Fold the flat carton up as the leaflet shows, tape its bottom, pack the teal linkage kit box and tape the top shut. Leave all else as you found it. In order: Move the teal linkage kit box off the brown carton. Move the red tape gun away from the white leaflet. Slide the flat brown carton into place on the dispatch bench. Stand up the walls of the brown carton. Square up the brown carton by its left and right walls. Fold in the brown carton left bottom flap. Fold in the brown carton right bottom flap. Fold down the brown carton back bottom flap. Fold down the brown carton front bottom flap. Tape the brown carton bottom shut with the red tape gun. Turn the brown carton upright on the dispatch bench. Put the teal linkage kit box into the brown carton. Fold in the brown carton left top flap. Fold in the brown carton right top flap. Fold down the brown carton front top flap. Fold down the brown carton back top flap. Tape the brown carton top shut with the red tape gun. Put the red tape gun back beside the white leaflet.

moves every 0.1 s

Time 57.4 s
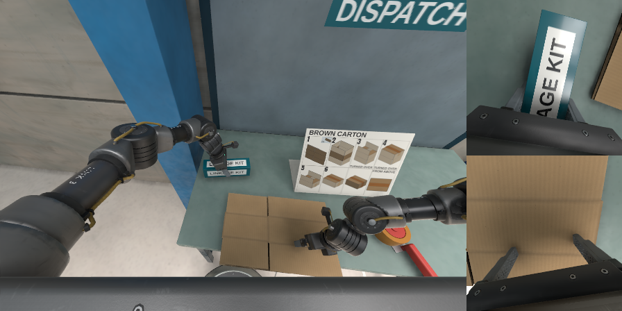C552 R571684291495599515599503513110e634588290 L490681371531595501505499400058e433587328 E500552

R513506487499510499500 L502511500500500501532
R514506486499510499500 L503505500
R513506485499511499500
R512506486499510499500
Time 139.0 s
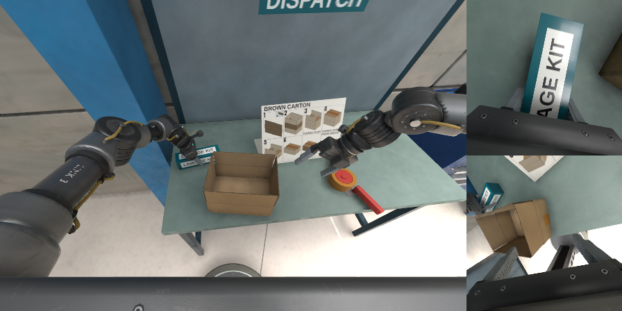C552 R561627337453588504588547492110e638546294 L453683390536593510527500404058e420583328 E500552

L500500500500500500490
L500500500500500500490
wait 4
L500489500
L500476499
L500459499
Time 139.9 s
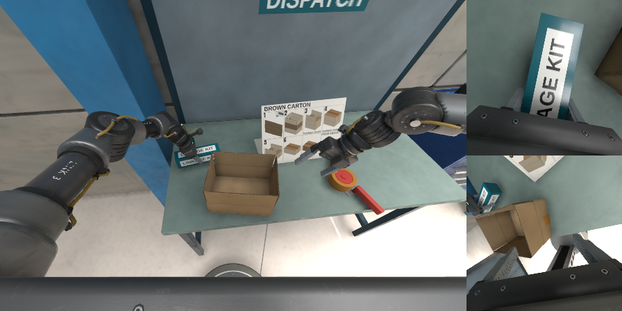C552 R561627337453588504588547492110e638546294 L453678390535593510527500404058e417580328 E500552

L500447495500501499500
R500499498 L501440493
L501437492500502500500
L501438493
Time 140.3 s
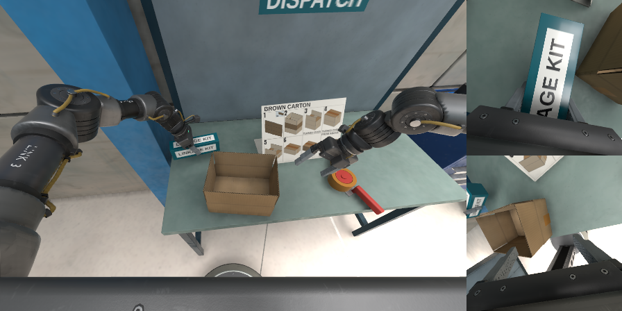C552 R561627337453588504588547492110e638546294 L453657388536593510526501403058e406563330 E500552

L501439493500502500500e482453497
L502438493e484453495
L504439491499502499500
L511443485499503499500
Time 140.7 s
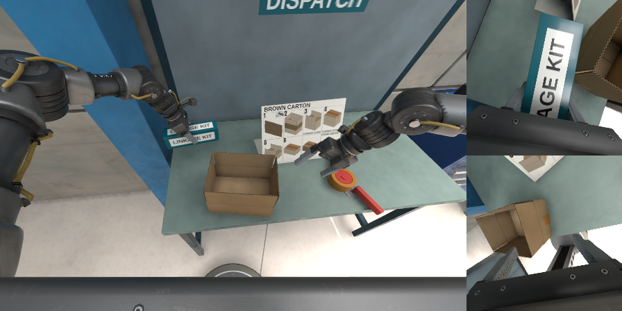C552 R561627337453588504588547492110e638547294 L454635385536593509524500403058e400546328 E500552

L519448479500504500500
L530461472500506500500
L539474467500507500500
L545487463499508500500
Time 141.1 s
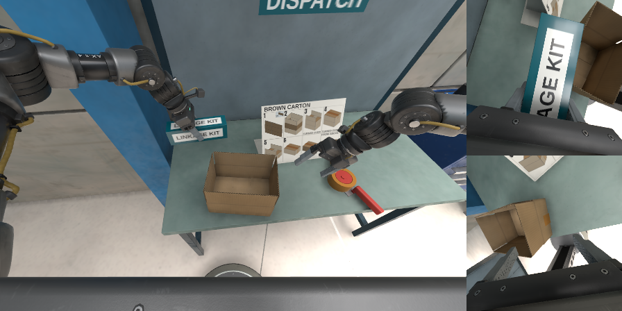C552 R561627337453588504588547492110e638547294 L466622374537593507516501401058e399536326 E500552

L547493462500508500500
L546497462500508500500
L546498462500508499500
L546498462499509499500
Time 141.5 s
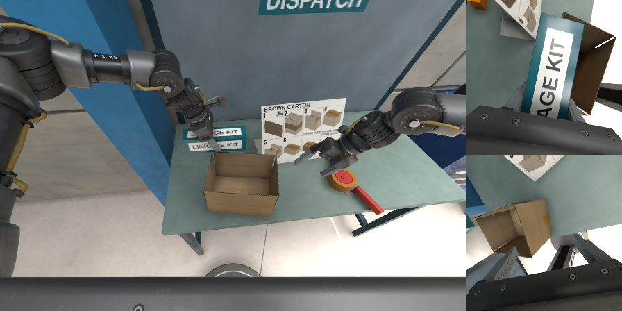C552 R561627337453588504588547492110e638547294 L482621361537593503507501400058e406534328 E500552

L547498462499509500500e531497506
Re500497500 L546498463500508500500e534495505
L545498463500508500500
L537498468500506500500
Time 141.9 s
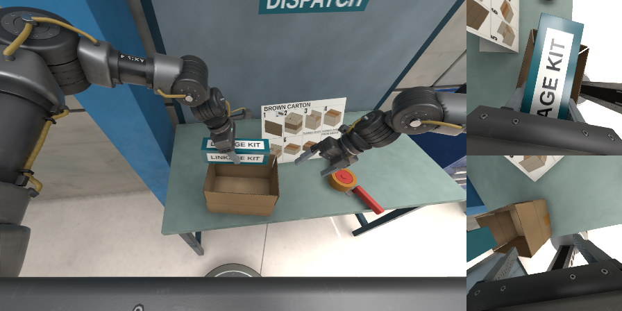C552 R561627337453588504588547492110e637545294 L502620346537593498494500400058e418533330 E500552

L527499477500505500500
L514499487
L505498495
L499498499
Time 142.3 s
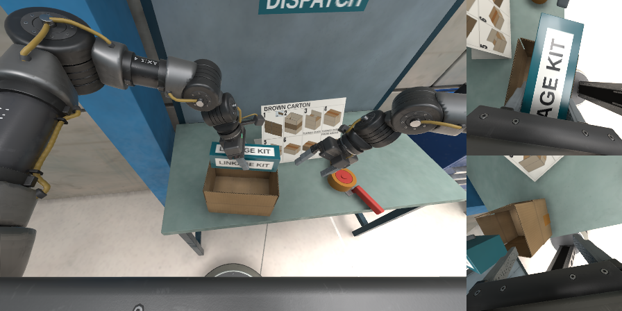C552 R561627337453588504588547492110e638545294 L507621341537593497491500400058e425533331 E500552

hold
hold
L500511500
L500525500500500499500
